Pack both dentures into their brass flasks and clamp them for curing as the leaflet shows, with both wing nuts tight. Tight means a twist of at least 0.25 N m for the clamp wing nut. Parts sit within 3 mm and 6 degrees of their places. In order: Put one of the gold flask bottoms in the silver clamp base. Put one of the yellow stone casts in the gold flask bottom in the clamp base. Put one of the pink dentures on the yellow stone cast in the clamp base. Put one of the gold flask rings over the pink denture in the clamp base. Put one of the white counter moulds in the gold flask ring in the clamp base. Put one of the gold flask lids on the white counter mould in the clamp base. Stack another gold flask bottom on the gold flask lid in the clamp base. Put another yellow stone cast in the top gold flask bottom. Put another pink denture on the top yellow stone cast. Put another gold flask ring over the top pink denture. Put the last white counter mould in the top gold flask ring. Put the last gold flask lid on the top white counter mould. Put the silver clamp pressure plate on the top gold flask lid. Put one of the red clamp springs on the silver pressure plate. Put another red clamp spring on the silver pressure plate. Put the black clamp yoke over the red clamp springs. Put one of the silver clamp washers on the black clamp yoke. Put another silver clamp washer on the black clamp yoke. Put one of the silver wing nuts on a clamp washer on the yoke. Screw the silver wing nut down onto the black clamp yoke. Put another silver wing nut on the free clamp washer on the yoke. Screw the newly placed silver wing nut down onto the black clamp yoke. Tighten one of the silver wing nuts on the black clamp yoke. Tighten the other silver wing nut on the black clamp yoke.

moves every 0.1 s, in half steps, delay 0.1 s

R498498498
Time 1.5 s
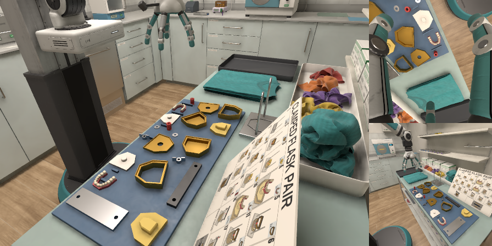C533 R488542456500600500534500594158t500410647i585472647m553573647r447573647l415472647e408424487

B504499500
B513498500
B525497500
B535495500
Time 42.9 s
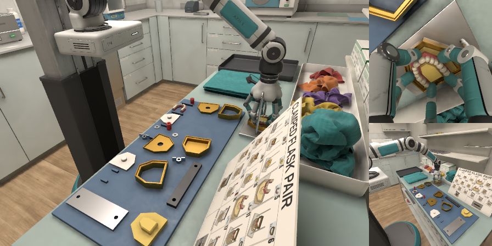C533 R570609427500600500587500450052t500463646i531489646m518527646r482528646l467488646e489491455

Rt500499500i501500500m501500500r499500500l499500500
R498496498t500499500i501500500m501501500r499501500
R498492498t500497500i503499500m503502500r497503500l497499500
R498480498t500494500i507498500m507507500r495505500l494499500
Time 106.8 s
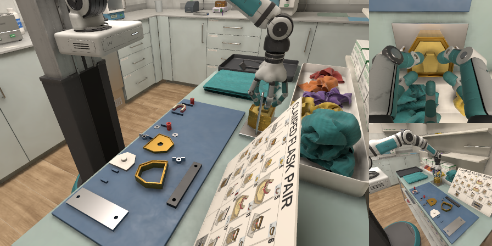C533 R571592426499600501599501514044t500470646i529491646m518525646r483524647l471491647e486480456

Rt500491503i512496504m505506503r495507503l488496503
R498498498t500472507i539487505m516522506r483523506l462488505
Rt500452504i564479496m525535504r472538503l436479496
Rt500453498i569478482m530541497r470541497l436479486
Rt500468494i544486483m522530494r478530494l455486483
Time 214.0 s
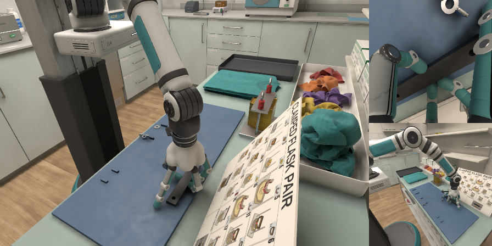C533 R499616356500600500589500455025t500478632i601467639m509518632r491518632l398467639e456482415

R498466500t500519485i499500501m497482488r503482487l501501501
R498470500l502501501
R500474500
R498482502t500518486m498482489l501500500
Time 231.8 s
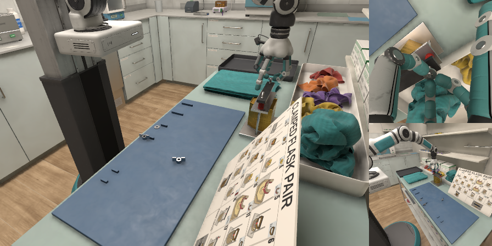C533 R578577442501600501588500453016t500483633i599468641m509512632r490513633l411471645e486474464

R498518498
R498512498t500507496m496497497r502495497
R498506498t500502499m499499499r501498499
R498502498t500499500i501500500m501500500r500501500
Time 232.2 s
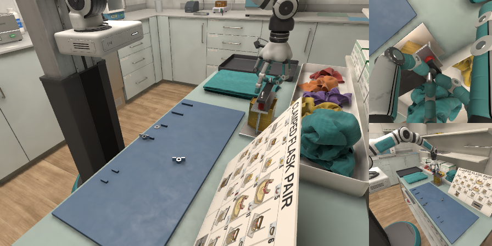C533 R578580442501600501588500453016t500483633i599468641m509512632r490513633l411471645e487476464

Rm501501500r500501500
Rt500498500m501501500
Rt500498500m501502500r499502500
R496494501t500497500m502503500r497503500l498499499
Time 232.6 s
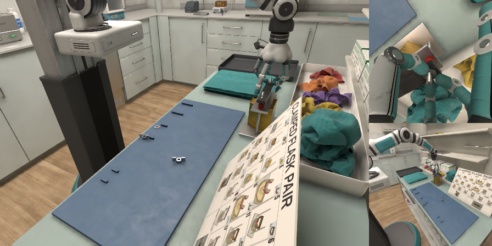C533 R579581442501600501588500453018t500482633i599468641m510513632r490514633l411471645e487476464

R496480501t500495499i507498495m504505500r496505499l488496493
R498466498i510497492r497504500l484495491
R498464498t500498500l482494488
R496468499498500502500i508497493l488496491
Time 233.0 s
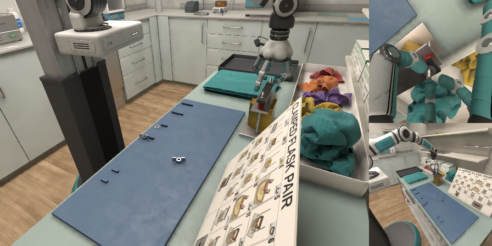C533 R578577442501600501588500453028t500477632i604467637m513517632r487517632l402468641e486474464

R498480498
R498492500i504498496l493498494
hold
hold
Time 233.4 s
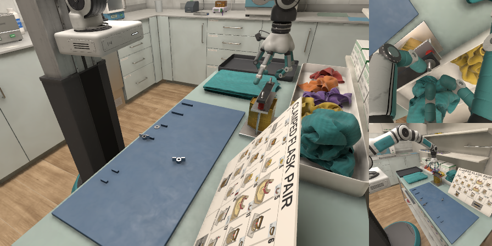C533 R578573442500600500589500453030t500477633i611464630m514518632r486518633l393465634e486473464

Rl497499497
hold
hold
R495498497l498499498
hold
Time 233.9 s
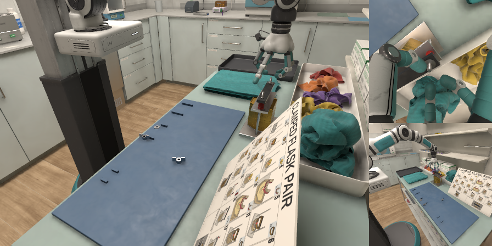C533 R578573442500600500589500453030t500477633i612463629m514518632r486518633l389464631e486473464

hold
Rl499500499
hold
R490494500500504500500t500499500m500501501r500501500
R477488498500508500500
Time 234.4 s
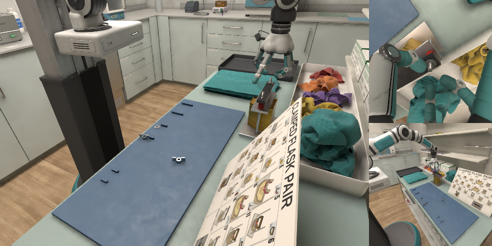C533 R578573442500600500589500453030t500477633i613463629m514518632r486518633l387464629e486473464

R452492493500514498500m500501500
R418508487500522498500
R391526486500526500500
R379536484502526500500
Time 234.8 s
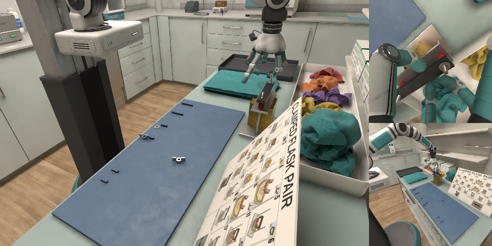C533 R568573440500600500583499444031t500476633i613463629m514519633r486519633l387464629e480463464

R373540483502528500500
R373542483500528502500
R373542483500528502500
R373542483500528502500
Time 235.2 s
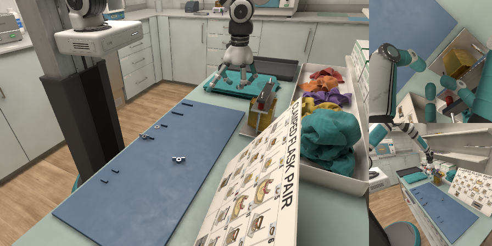C533 R542582437501600500570500428031t500476633i613463629m514519632r486519633l387464629e470450462

R373542485500528502500
R373542485500528500500
R373542483500528500500
R373542483500528502500
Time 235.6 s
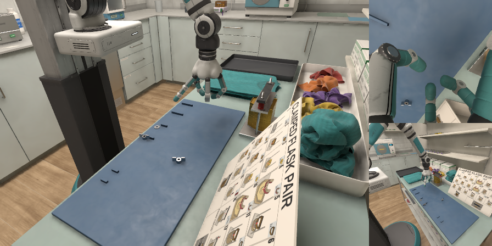C533 R515592434501600500553500415031t500476633i613463629m514519632r486519633l387464629e463444458

R375542483498528502500
R375542485498528500500
R381538486500526500500
R396534487500522500500
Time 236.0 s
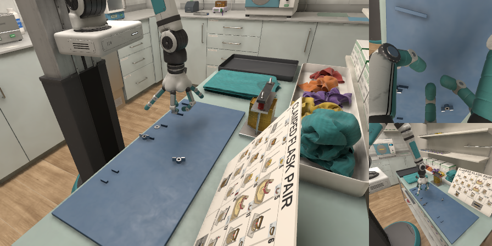C533 R488601431501600500534500406031t500476633i613463629m514519632r486519633l387464629e457443451

R419526491500518502500
R446518494500512502500
R471508497
R488502500498502500500
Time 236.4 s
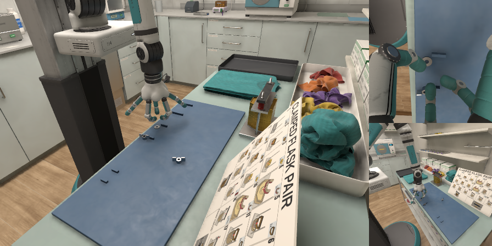C533 R471607429500600500521500402031t500476633i613463629m514519632r486519633l387464629e454445443

hold
R498498500500500500500
hold
hold
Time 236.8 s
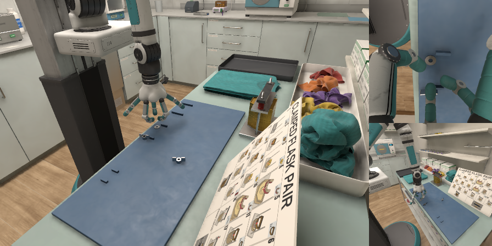C533 R469607429500600500520500402031t500476633i613463629m514519632r486519633l387464629e453445442

hold
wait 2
R500500500
hold
hold
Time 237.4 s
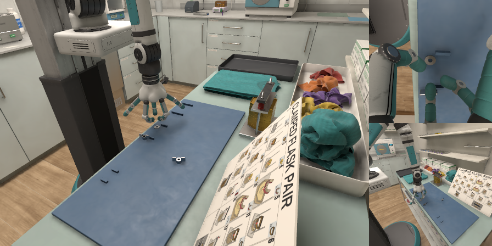C533 R469608428500600500520500402031t500476633i613463629m514519632r486519633l387464629e453445442

hold
R498512502500496500500
R498528502500492500500
R498540500500492500500
R498544498
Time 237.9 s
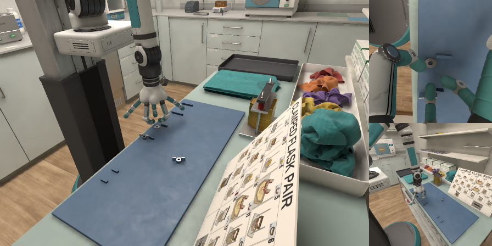C533 R469611429500600500523500403031t500476633i613463629m514519632r486519633l387464629e456448441

R498534500
R498520500t500502500m499499500r501498500
R498510500t500506500m497496500r503496500
Rr503496500
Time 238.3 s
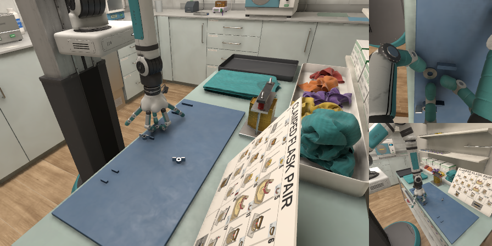C533 R469618429500600500525500403031t500476633i613463629m514519632r486519633l387464629e460454437

Rt500505500m497496500r503496500
Rt500505500m497496500r503496500
Rt500505500m497496500r503496500
Rt500505500m497496500r503495500
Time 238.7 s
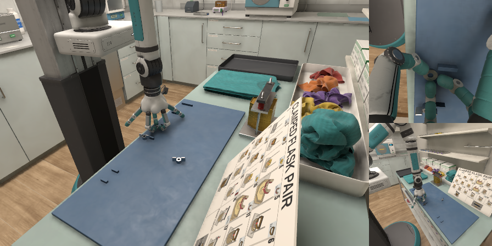C533 R469619429500600500525500403019t500483633i613463629m510515633r490515633l387464629e460455437

Rt500501499m500499499r501499499
Rt500504497i498501502m498497497r502497497l502500502
Rt500504496i496502504r502497496l505501504
Ri495502504l505501505
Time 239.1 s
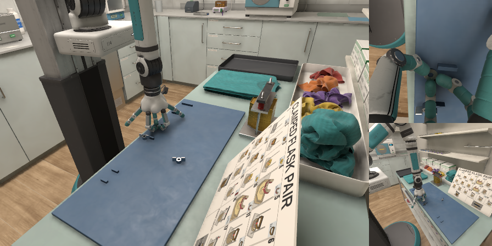C533 R469618429500600500524500403016t500485633i612463629m510513633r490514633l387464629e460455437

Ri495502505
Ri494502505r503496497l505502504
Rt500504497i494502504m497496497
Rt500505497i495501503l505502504
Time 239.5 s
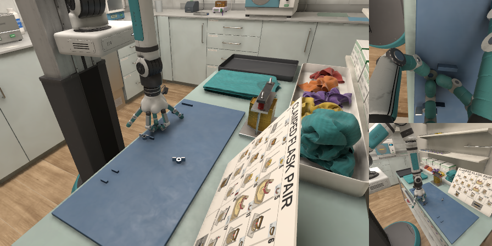C533 R469619429500600500525500403016t500485633i608465634m510514633r490514633l392465634e460455437

Rt500505496i494502505m497495496r504495496l506502504
Rt500506496i494502504m496495496l506502504
R498496500l506502504
R498492500t500507495i494502505m496494495r505494495l506502504
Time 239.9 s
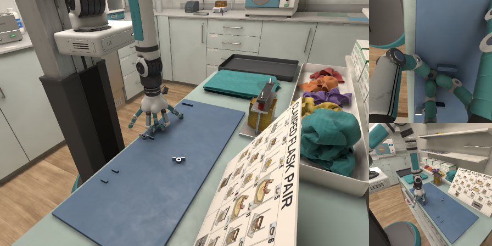C533 R469619429500600500525500403016t500485633i606466635m510513633r490513633l399467639e460455437

R498488500i494502504l506502504
R498482498i494502504l505502503
R498476498i497501502m495494495
R498472500
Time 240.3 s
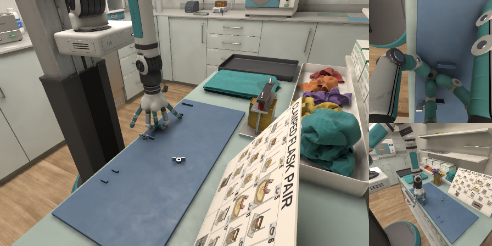C533 R469616429500600500524500403016t500485633i598468641m510513633r490513633l406469643e459453438

R498472500l502500501
R498474500
R498480500
R500486500
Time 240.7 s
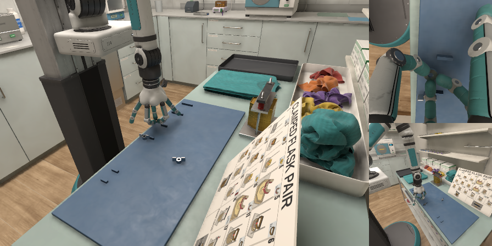C533 R469611429500600500525500403016t500485633i596469643m510513633r490513633l408470644e455448441

hold
R498496500
hold
hold
R514492499500494500500
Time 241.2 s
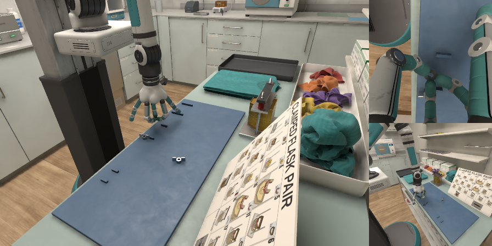C533 R469609429500600500525500403016t500485633i596469642m510513633r490513633l408470644e454446442

R534482496500488500500
R566468492500480500500
R592456491502470500500
R610448489502464498500
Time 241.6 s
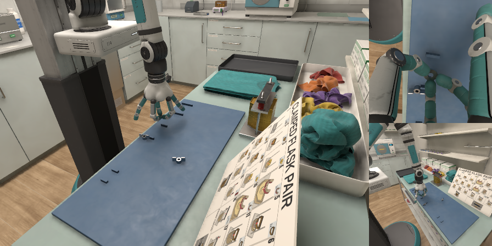C533 R477605428500600500533500405016t500485633i596469642m510513633r490513633l408470644e455445445

R615444486502462498500
R617444486502462498500
R617444486502462500500
R618444488502462500500
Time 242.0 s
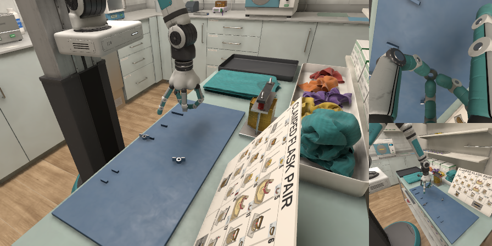C533 R502594425500600501557501418016t500485633i596469642m510513633r490513633l408470644e458443452

R618444488502462498500
R617444486502462498500
R617446484502462498500
R618452478502460498500
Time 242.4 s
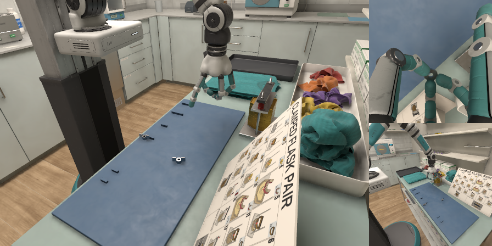C533 R528582422500600502578501438016t500485633i597469642m510513633r490513633l408470644e464447454

R617460472502462498500
R605474464499466496500
R587486463499470496500
R560494472500480498500
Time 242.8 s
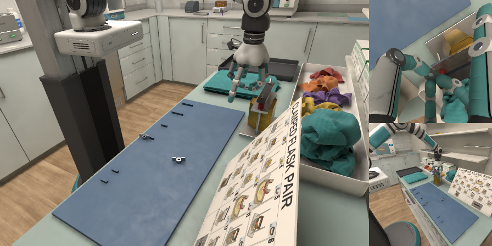C533 R553574416500600503593501462016t500485633i597469642m510513633r490513633l408470644e473458452

R535496481500488498500
R515496491
hold
R498498498
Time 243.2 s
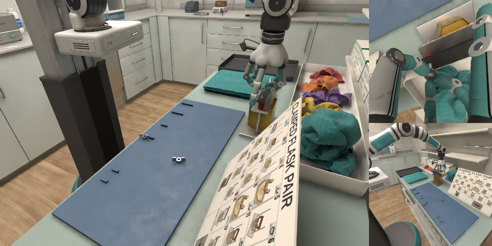C533 R562573412500600503596501473016t500485633i597469642m510513633r490513633l408470644e478467450

hold
hold
hold
R498502500
R498504500500500502500
